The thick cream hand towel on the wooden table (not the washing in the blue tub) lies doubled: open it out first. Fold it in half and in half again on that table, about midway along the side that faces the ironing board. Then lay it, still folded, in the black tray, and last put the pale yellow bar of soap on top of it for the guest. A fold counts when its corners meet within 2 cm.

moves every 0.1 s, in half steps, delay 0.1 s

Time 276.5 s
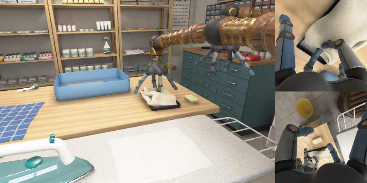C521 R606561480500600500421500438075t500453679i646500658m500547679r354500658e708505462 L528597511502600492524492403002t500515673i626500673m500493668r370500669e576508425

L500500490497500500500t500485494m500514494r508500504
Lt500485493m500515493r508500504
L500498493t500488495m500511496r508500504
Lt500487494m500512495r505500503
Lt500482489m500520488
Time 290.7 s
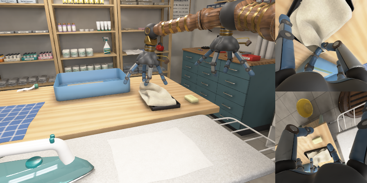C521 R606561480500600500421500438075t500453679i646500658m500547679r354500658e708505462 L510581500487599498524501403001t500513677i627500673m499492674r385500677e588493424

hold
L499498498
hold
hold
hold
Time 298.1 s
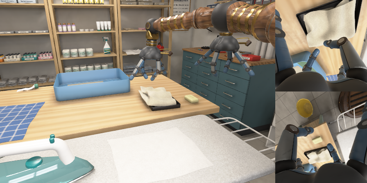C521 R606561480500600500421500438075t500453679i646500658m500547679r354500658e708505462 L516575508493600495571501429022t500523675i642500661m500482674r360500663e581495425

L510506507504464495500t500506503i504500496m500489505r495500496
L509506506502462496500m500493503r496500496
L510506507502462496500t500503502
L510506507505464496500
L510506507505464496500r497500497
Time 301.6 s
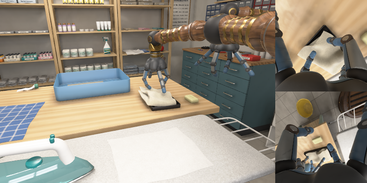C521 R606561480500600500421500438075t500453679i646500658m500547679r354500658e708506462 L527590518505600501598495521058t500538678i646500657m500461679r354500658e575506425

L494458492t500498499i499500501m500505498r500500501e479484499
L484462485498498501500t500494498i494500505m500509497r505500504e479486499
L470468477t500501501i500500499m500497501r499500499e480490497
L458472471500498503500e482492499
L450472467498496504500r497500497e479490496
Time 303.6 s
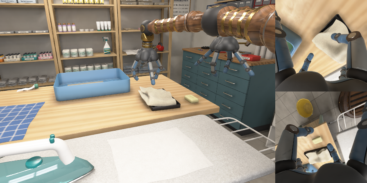C521 R606561480500600500421500438075t500453679i646500658m500547679r354500658e708505462 L513577518498600507598501520101t500561679i646500657m500440679r354500657e572499425

L517514540510506503500
L518514537510506503500
L515516529507504502500
L509518518506504501500
L505518506506502501500
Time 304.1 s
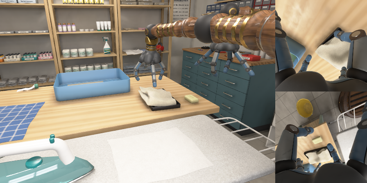C521 R606561480500600500421500438075t500453679i646500658m500547679r354500658e708505462 L518582529496599513599503515121t500570679i646500657m500430679r354500657e566505425

L502520499
L502520496
L500522493
L500524493503502500500
L501524494
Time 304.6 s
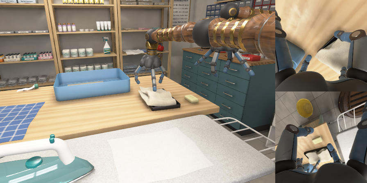C521 R606561480500600500421500438075t500453679i646500658m500547679r354500658e708505462 L518589531495599515599503514121t500570679i646500658m500430679r354500657e565509425

L502522493
L501522492
L501520492e476514495
L500512487498496501500
L502498483497494502500
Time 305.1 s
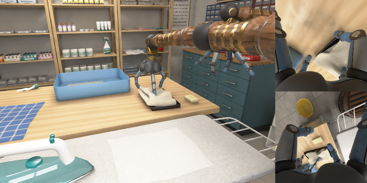C521 R606561480500600500421500438075t500453679i646500658m500547679r354500658e708505462 L518596530495599515599503514121t500570679i646500658m500430679r354500657e565512424

L504496479494494502500
L506494478492494503500
L507496477492494503500
L507496477492494503500
L506496475491494502500
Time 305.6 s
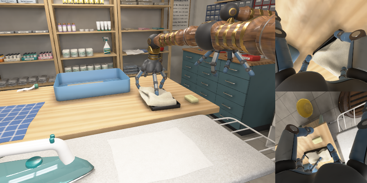C521 R606561480500600500421500438075t500453679i646500658m500547679r354500658e708505462 L519595526492599508598506520121t500570679i646500658m500430679r354500657e568511425

L505496476491494502500
L503496478492494503500
L504496479494496502500
L504496482496496501500
L502496486496496501500
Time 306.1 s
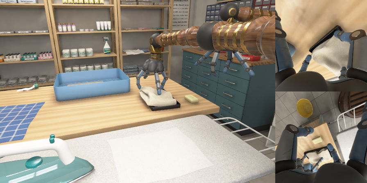C521 R606561480500600500421500438075t500453679i646500658m500547679r354500658e708505462 L520595522490599501597510524121t500570679i646500658m501430679r354500657e569512425

L499490496501498502500
L494482502506500501500
L499474506506502501500
R500498497 L498470504504500502500
L498462501503500500500
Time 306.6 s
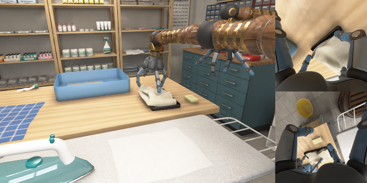C521 R606561480500600500421500438075t500453679i646500658m500547679r354500658e708505462 L519591524488599503596511525121t500570679i646500658m501430679r354500657e569510425

L498456494
L499454488
L497456482
L485464466500500497500e511472502
L477472450498500494500
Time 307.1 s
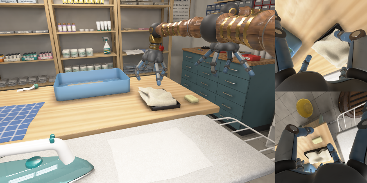C521 R606561480500600500421500438075t500453679i646500658m500547679r354500658e708505462 L518579522489599504596510525121t500570679i646500658m501430679r354500657e572504425

L471474439498500494500
L469474436496500495500
L469476436495500494500
L467476437495500494500
L468476439497500492500e492480496
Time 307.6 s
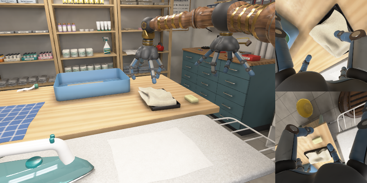C521 R606561480500600500421500438075t500453679i646500658m500547679r354500658e708505462 L510573506495600502597504525121t500570679i646500658m501430679r354500657e581495425

L471476442e489476498
L475480451496500495500
L482486463
L490494480
L497498492
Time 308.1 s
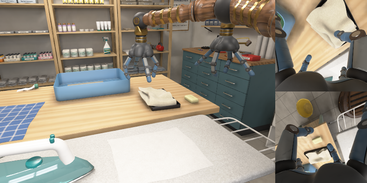C521 R606561480500600500421500438075t500453679i646500658m500547679r354500658e708506462 L504568494500600501597500524121t500570679i646500658m500430679r354500657e582488424

hold
L500498497499498498500
hold
L499498496500500500500
hold
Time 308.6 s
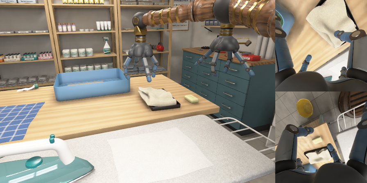C521 R606561480500600500421500438075t500453679i646500658m500547679r354500658e708506462 L504568494500600500597500525121t500570679i646500658m501430679r354500657e582488424

L503500500
L508508517499500506500
L514518532497500512500
L519524545495500516500
L523528553496500518500
L521528551497500520500
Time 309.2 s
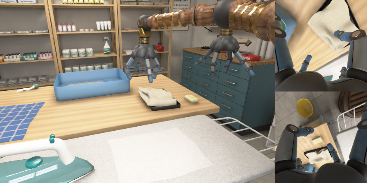C521 R606561480500600500421500438075t500453679i646500658m500547679r354500658e708506462 L506572501492600497596508525121t500570679i646500658m500430679r354500657e582494425

L518524544498502517500
L515522529498502511500e470530500
L511520514500500507500
L506518505502500506500
L503520500501500504500
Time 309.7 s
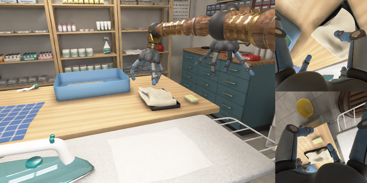C521 R606561480500600500421500438075t500453679i646500658m500547679r354500658e708505462 L511579512479598494595522524121t500570679i646500658m500430679r354500657e579503425

L503522500500500503500
L503522498500500503500
L503522498501502504500
L504522499501502504500
L506522498498500504500
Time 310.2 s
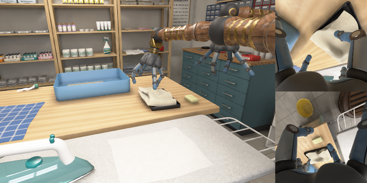C521 R606561480500600500421500438075t500453679i646500658m500547679r354500658e708506462 L512585513475597494594526524121t500570679i646500658m500430679r354500657e580508425

L505520496498500504500
L503512490
L504502482
L505496481
L505496481
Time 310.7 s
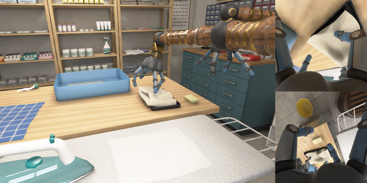C521 R606561480500600500421500438075t500453679i646500658m500547679r354500658e708505462 L513590512473596493593528523121t500570679i646500658m500430679r354500657e584511425

L505498481e510498497
L503500480e508494497
L503498488e497504500
Le487508500
hold
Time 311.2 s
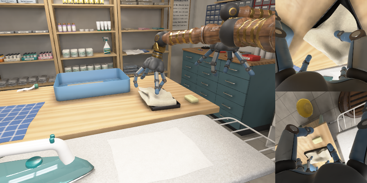C521 R606561480500600500421500438075t500453679i646500658m500547679r354500658e708505462 L514590508473596493593528523121t500570679i646500658m500430679r354500657e590509425

hold
hold
hold
hold
L498484497
L498470497
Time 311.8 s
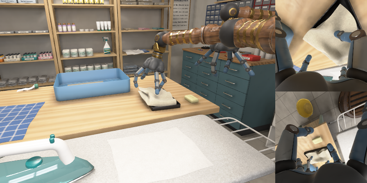C521 R606561480500600500421500438075t500453679i646500658m500547679r354500658e708506462 L514590508473596492593528523121t500570679i646500658m500430679r354500657e590509425

L499464496
L502466496502502499500t500497500m500503500
L503474500501512494500t500492500m500508500
L505484504498524491500t500488500m500512500
L506490505499530488500t500488500m499512500e472486503
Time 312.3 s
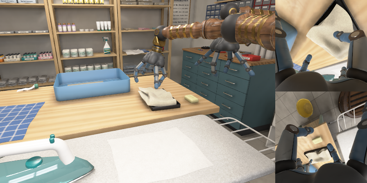C521 R606561480500600500421500438075t500453679i646500658m500547679r354500658e708506462 L515582508475597495595526517112t500565679i646500658m501434679r354500657e591505425

L506492505499532486500t500488500m499512500e467482503
L505488506499534486500t500488500m500512500e461482502
L506488505499534486500t500488500m500512500
L506490505499532486500t500488500m500512500
L506490505499532486500t500488500m500512500
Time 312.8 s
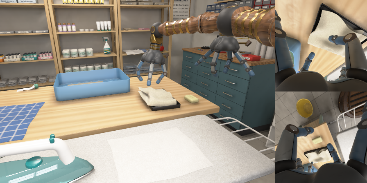C521 R606561480500600500421500438075t500453679i646500658m500547679r354500658e708506462 L517579511487599499598513485075t500546679i646500658m500452679r354500657e586499425

L506490505499534486500t500488500m500512500
L506490505499534486500t500488500m500512500
L506494505500532490500t500494500m500511500
L506498505501532494500t500496500m500505500
L506502505502534496500t500498499m500502499
